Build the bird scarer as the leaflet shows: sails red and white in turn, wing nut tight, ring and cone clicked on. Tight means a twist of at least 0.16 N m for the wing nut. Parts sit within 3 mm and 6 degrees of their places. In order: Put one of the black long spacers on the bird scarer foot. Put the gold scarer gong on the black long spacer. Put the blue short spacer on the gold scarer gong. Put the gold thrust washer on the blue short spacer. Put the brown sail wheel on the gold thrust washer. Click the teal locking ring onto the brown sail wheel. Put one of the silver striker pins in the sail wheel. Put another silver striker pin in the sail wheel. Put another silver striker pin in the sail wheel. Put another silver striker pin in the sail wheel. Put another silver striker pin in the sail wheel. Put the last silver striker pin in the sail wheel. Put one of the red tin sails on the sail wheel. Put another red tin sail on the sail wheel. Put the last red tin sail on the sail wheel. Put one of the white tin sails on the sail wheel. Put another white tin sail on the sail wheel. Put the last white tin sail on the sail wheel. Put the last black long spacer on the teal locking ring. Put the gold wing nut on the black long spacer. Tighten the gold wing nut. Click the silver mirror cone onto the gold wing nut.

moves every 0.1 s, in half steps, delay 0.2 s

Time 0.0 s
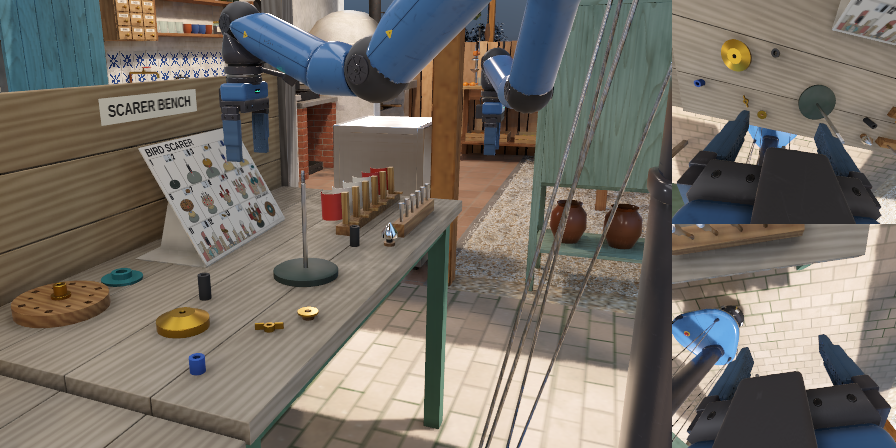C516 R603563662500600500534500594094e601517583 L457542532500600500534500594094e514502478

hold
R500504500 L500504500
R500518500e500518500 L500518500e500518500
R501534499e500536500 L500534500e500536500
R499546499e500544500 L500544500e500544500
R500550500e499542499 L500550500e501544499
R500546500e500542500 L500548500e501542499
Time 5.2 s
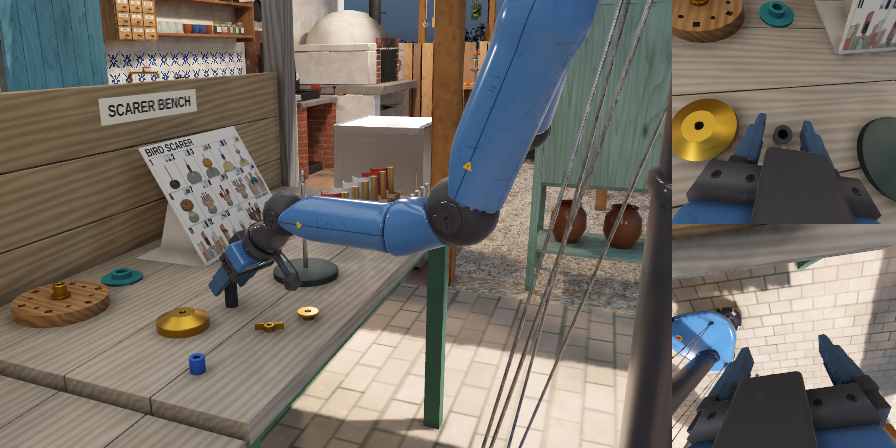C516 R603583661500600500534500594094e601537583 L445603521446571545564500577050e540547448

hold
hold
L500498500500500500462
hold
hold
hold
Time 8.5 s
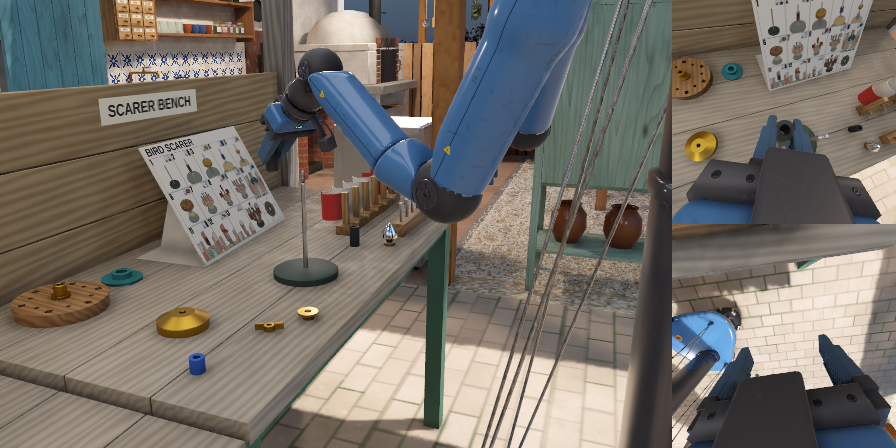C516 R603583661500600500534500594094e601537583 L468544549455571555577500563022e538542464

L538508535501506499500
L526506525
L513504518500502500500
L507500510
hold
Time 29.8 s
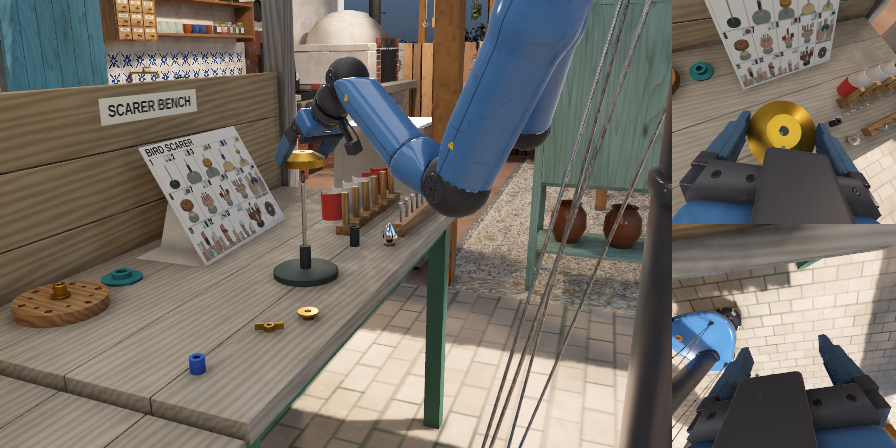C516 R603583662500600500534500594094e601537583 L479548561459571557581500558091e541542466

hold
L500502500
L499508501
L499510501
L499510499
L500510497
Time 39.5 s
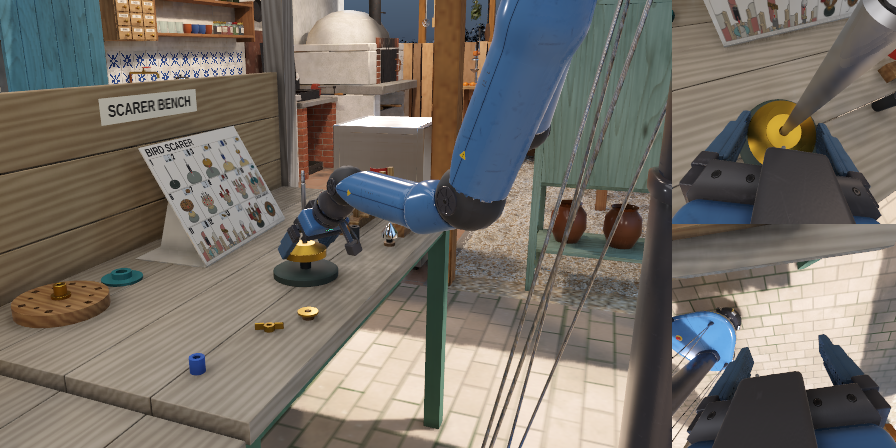C516 R603583662500600500534500594094e601537583 L479597561459571557581500558094e545545460

L530490462
L533486448
L534484433
L523482424500496500500
L505482420500490500500
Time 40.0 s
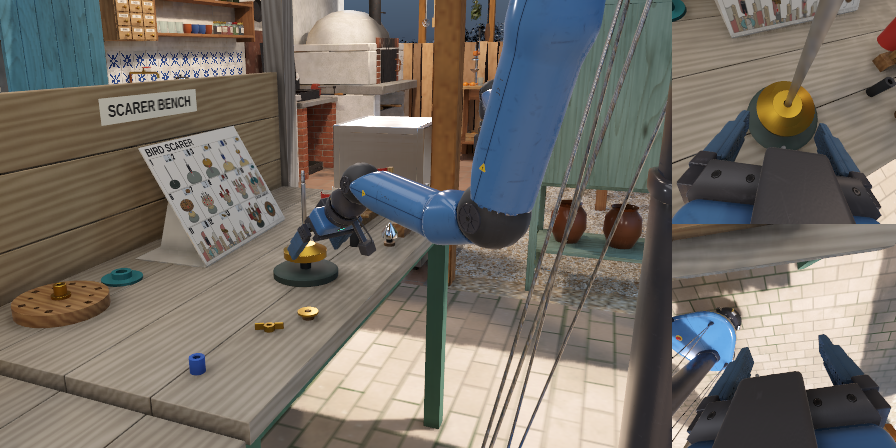C516 R603583662500600500534500594094e601537583 L487593548459571557581500558094e553550447

L489486417500486500500
L478492417500482500500
L471496415500482500500
L468496418500482500500
L465496421499482501493
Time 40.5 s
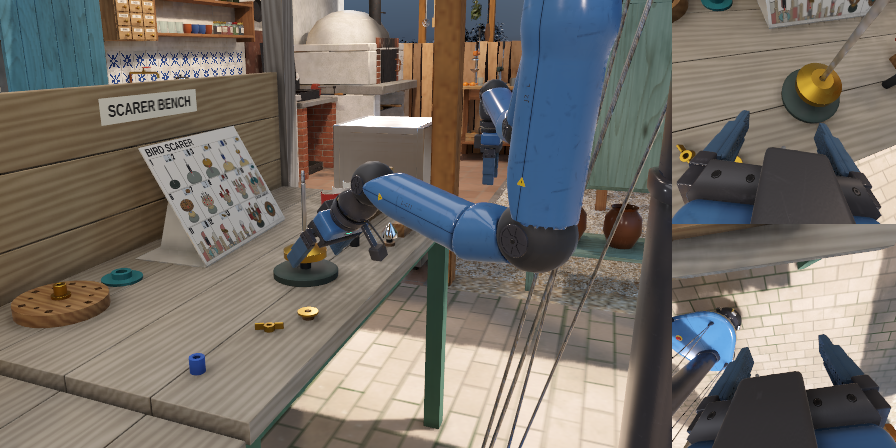C516 R603583662500600500534500594094e601537583 L484590525452571552573499569094e562552432

L461496419499482501500
L458496416500482500485
L458498416500480500500
L458502416499480501486
L459504415499480501500
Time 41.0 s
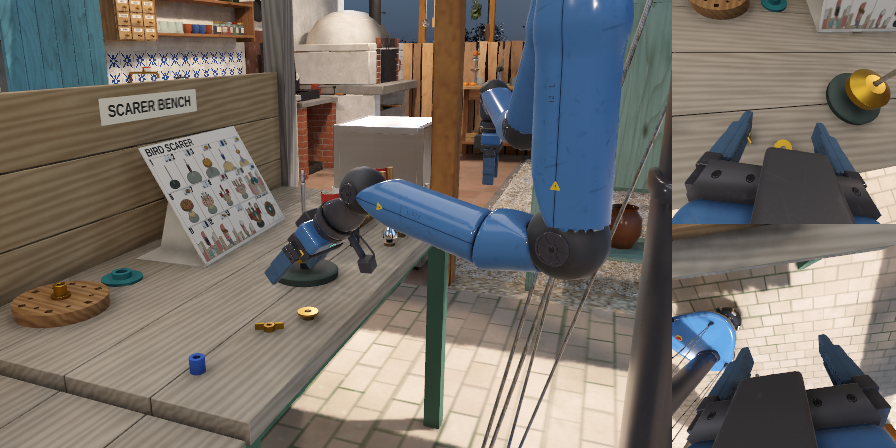C516 R603583662500600500534500594094e601537583 L474589502444571542560499580079e569551427

L459508418500482500493
L459512421500484500500
L458518425499484501493
L456524426499484501500
L455526427500484500492
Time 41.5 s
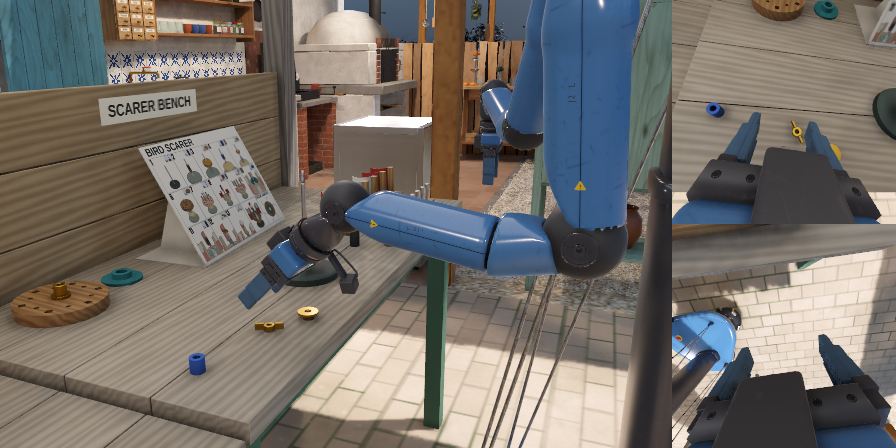C516 R603583662500600500534500594094e601537583 L463592479437571533546500589058e572551427

L453528429500482500500
L454528433499484501500
L464526443500488500500
L476520457500490500500
L486514470499492501500
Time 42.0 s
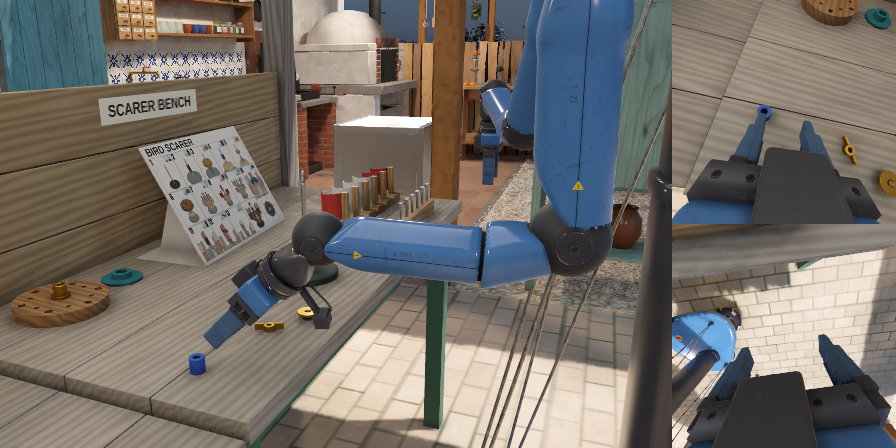C516 R603583662500600500534500594094e601537583 L451600460433571524533499594050e568551431

L492508483
L496502493
hold
hold
L499502501
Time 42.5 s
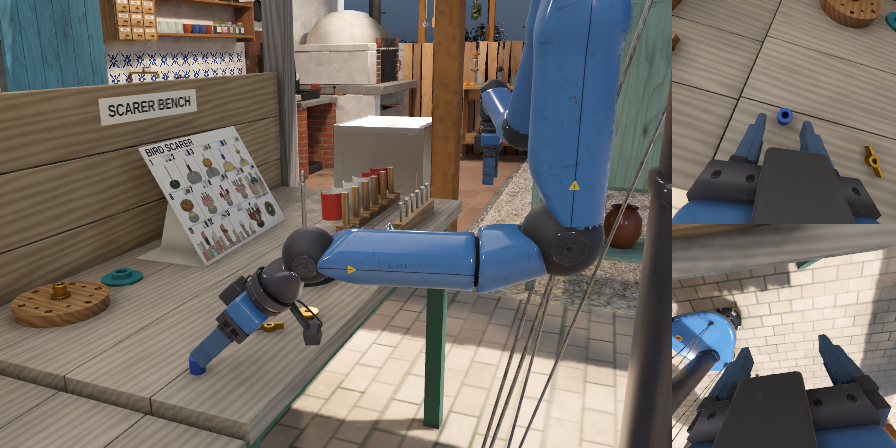C516 R603583662500600500534500594094e601537583 L449602456432570521530500595050e567552431

L497504503
L493506504
L490508504
L486510505
L484512506
L484512506
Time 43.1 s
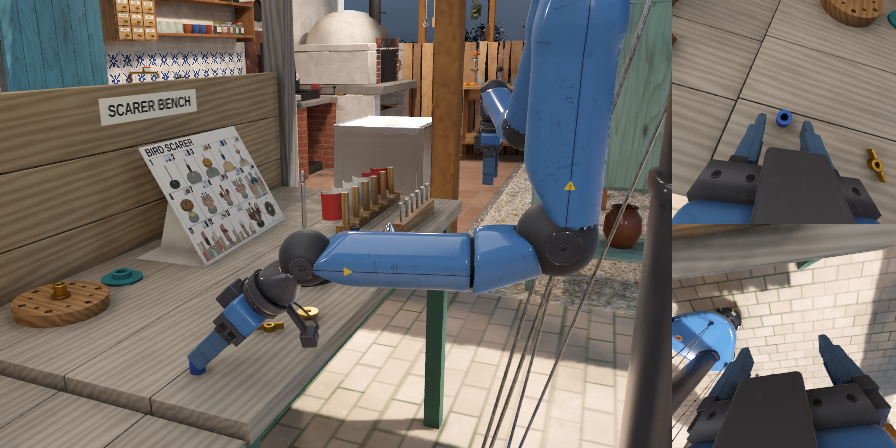C516 R603583662500600500534500594094e601537583 L447603457432570521530500595050e564552431

L486512505
L487512504
L491510502
L494504503
L496502501
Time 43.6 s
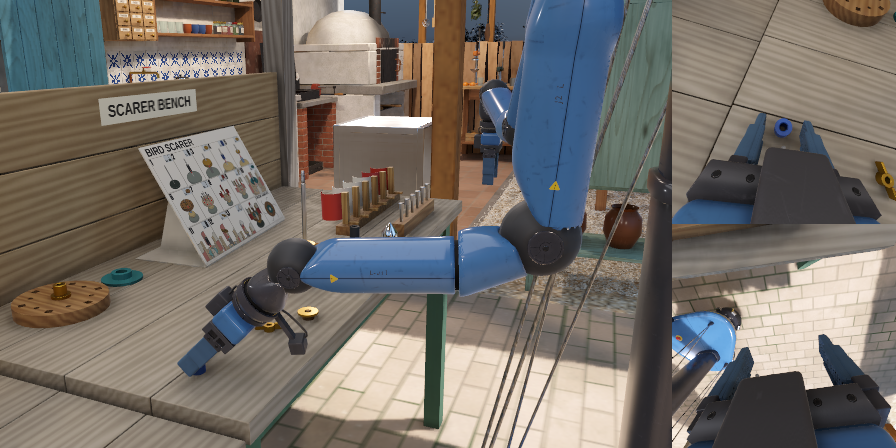C516 R603583662500600500534500594094e601537583 L443607458432570521530500596050e560552432

hold
L500500500
L500500500500500500462
hold
hold
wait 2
